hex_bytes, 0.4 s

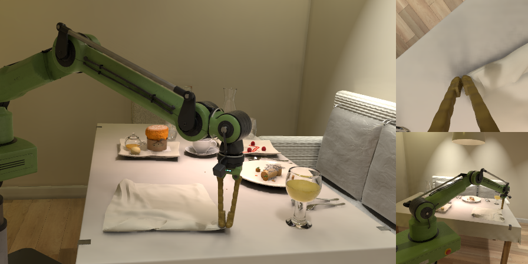R 100 465 1008, 0 100 0, -97 0 23, 0. Camera 499, 1 22 98, 100 -6 0

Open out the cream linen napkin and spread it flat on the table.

8107B780A800800800C04
